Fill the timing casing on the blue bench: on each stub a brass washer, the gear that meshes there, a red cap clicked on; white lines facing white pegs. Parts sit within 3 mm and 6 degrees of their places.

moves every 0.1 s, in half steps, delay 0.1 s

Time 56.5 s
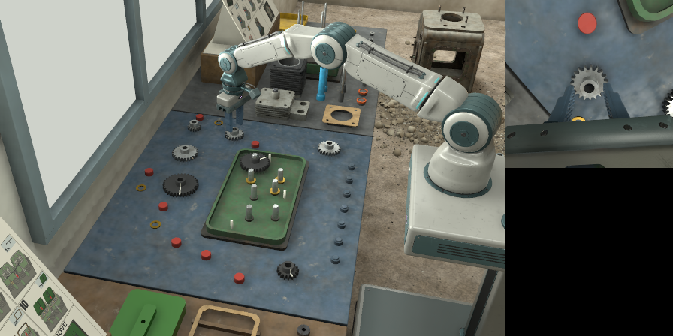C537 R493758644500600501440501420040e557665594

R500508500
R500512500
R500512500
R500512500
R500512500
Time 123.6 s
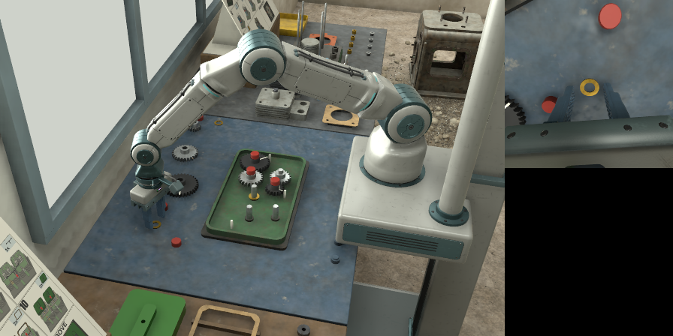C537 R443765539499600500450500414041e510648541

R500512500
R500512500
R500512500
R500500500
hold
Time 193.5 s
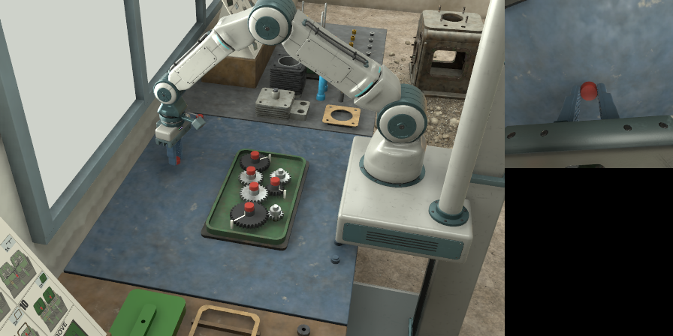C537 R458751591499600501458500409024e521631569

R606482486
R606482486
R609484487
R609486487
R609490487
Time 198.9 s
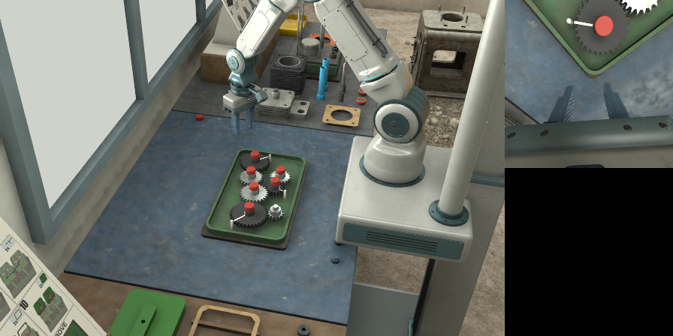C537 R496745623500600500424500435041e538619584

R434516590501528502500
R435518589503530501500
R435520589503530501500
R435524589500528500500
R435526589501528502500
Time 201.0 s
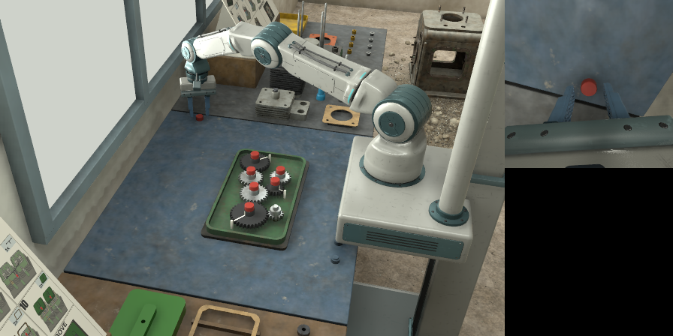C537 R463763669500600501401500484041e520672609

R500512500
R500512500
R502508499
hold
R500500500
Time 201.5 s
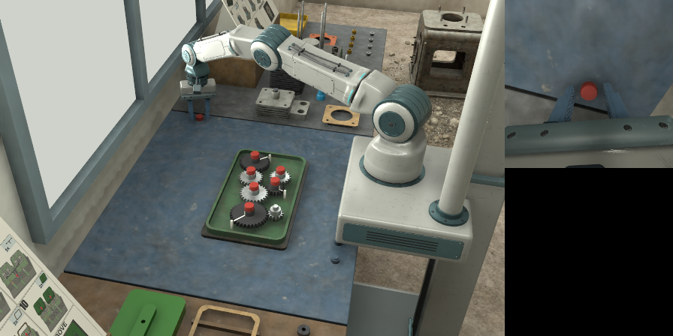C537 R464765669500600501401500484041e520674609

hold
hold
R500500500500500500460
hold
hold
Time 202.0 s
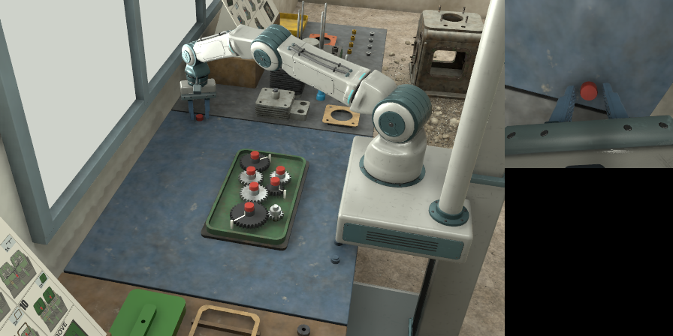C537 R464766669500600501401500484024e520674609

hold
R502492499
R503476493
R509462480
R522458451500498500500
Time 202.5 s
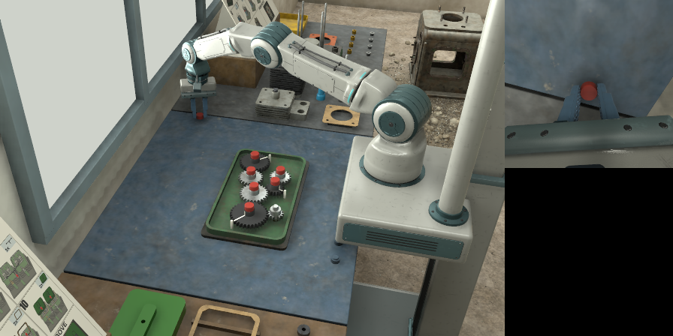C537 R464762668500600501401500484024e520669608

R536462426500496500500
R544466404500494500500
R547470398500492500500
R550474394499490498500
R550478394499490498500
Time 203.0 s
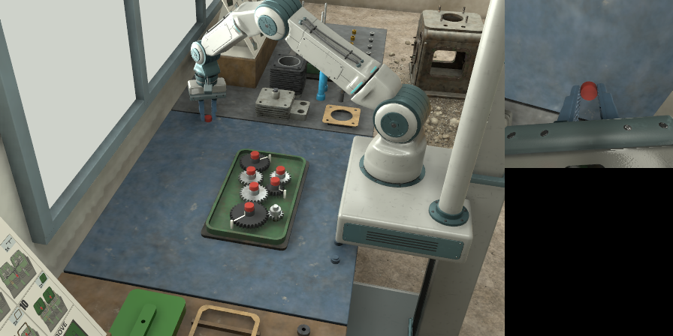C537 R474753645499600501402499478024e523641593

R550482394499492498500
R550484394499492498500
R551484393499492498500
R551486393499492498500
R551486393499492498500
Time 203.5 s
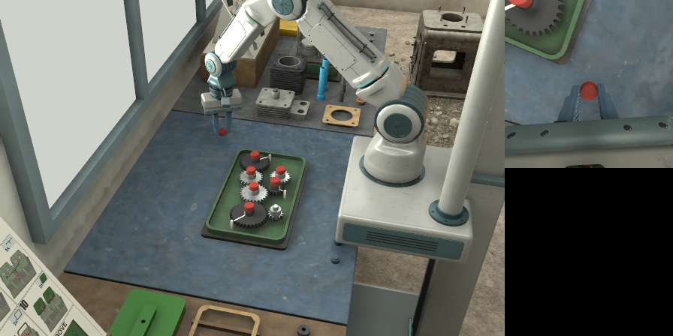C537 R487749618499600501404500471024e530624578

R550488394500490500500
R550490394500490500500
R550490394499492498500
R550492394499492498500
R550492394500492500500
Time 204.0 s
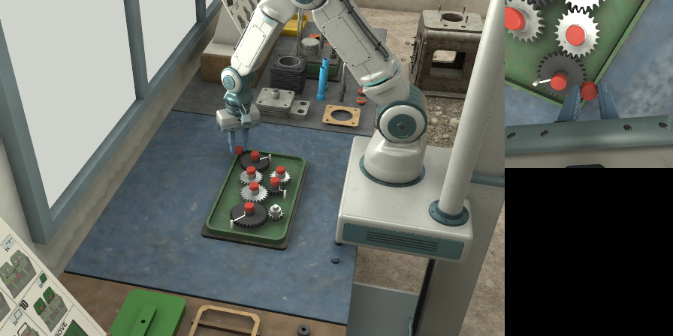C537 R499746591500600501407500464024e539613564

R551494393500492500500
R551494393499492498500
R551496393499492498500
R550498394500490500500
R549502392500490500500
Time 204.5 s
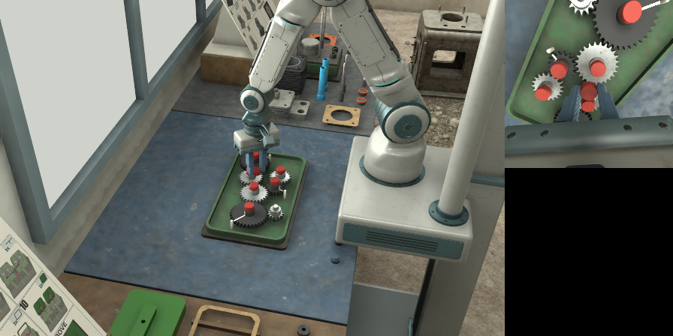C537 R511745564499600501410500457024e547607550

R547506398499492498500
R539510410499494498500
R529512428498494501500
R523516453498494501500
R518516475
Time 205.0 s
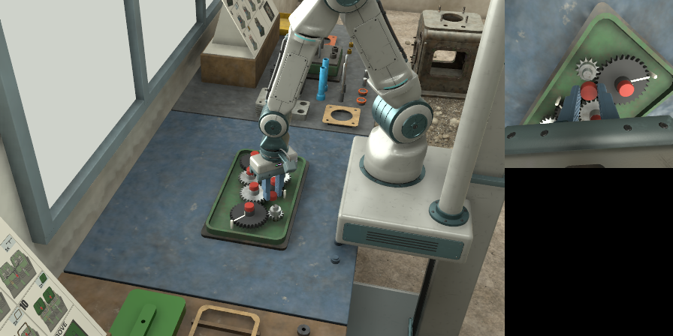C537 R520748543499600501413500451024e550606540

hold
R502502496
hold
R500500500
hold
R501502502
R500506500
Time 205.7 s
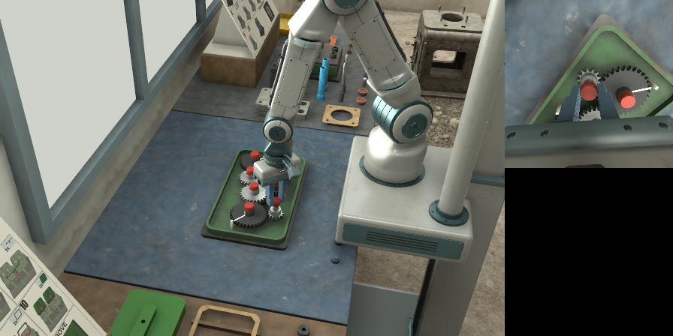C537 R521749542499600500413499451024e549607539

R500508500
R500510500
R500512500
R500512500
R500512500
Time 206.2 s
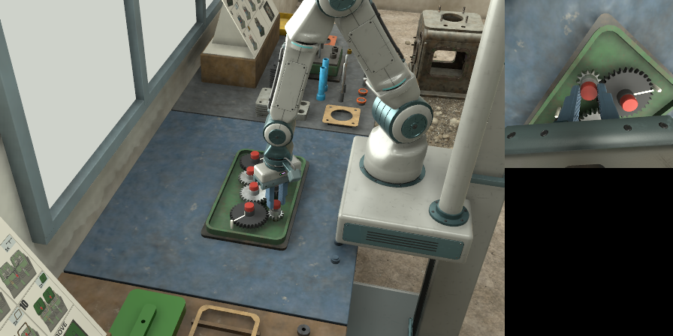C537 R521752541499600500413500451024e546608540

R501512502
R500512500
R501514502
R501516502
R498500501
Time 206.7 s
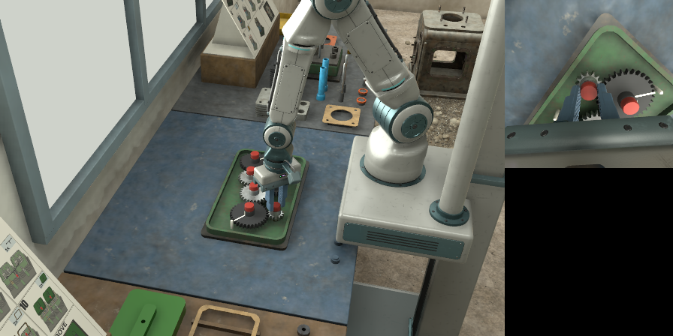C537 R521753541499600500413499451024e545609540

hold
hold
hold
hold
hold
R499500503500500500517
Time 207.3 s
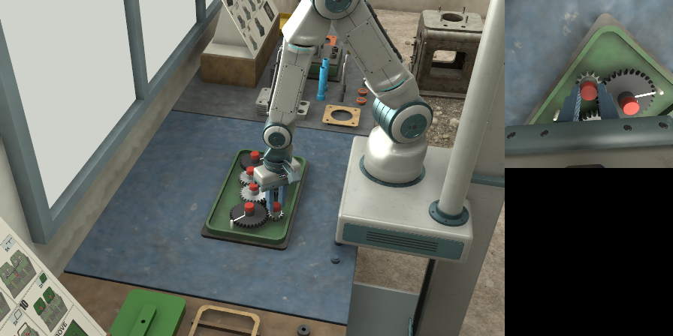C537 R521753541499600500413499451024e545609540

hold
hold
R502500499
R502498499
R500486500
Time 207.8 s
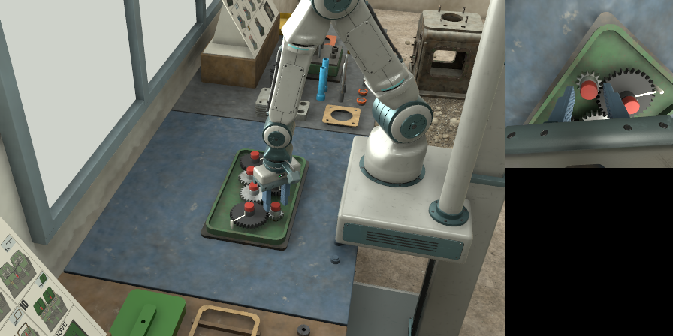C537 R521753542499600500413499451041e545609540

R500470500
R500452500
R502438499
R500426500502500499500
R501420502
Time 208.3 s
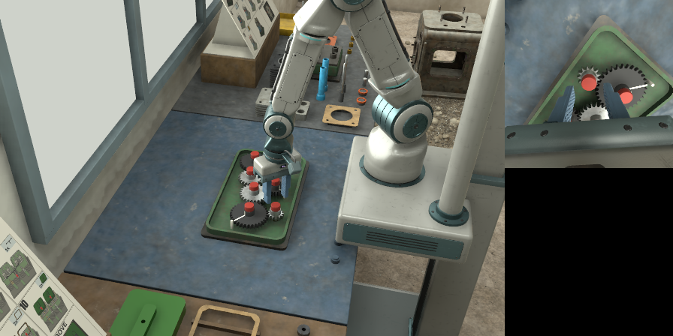C537 R521742541499600500413499451041e559602540

R501426502
R500438500
R498456501
R498470501
R500486500
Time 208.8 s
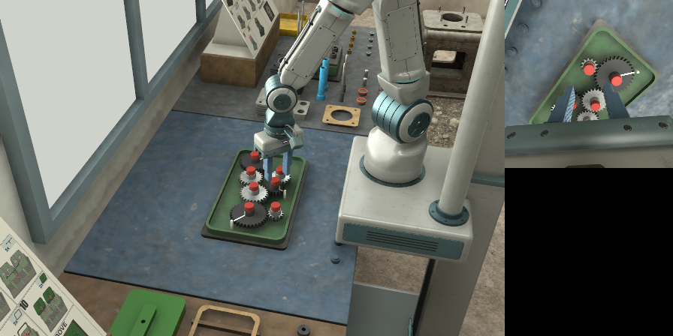C537 R521727542499600501413500451041e574597544

hold
hold
hold
hold
hold
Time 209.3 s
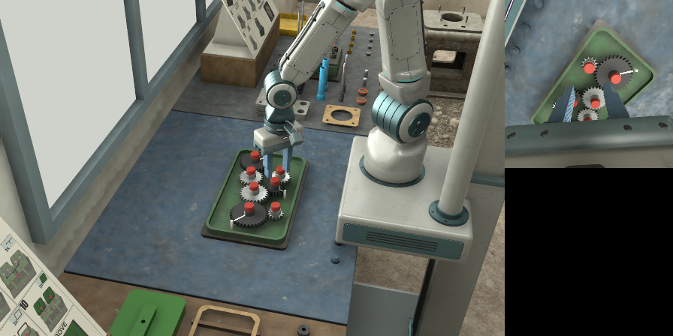C537 R521725542500600501413500451041e574596545

hold
hold
hold
hold
hold
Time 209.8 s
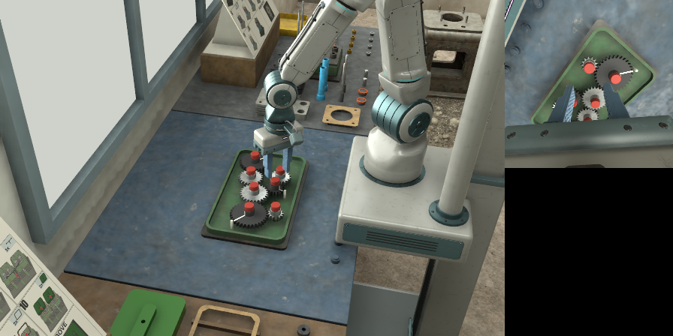C537 R521726541500600501413500451041e574596545

done
